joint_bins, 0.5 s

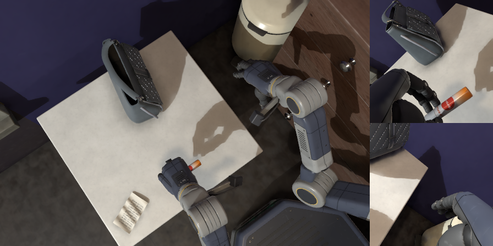R joints -26 52 21 90 -21 -101 -4, 583 -120 634, 0 0 -100, 100 0 0, 96, tips 15 -12 123, 21 106 124, 4 106 125, -13 107 122, -28 104 102. L joints 4 33 -13 110 1 -104 5, 511 167 588, 4 5 -100, -100 5 -3, 12, tips 15 -32 124, 23 -59 125, 6 -58 125, -10 -43 56, -22 -41 51. Torso joints 188. Camera 436 203 1610, 18 -12 -98, -58 -81 0

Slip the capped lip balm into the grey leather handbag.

128 128 128 128 128 128 128 255 128 128 128 128 128 128 128 128 128 128 128 128 128 128 128 129 143 118 128 125 127 103 0 128 128 128 128 128 128 128 128 128 128 128 128 128 128 128 128
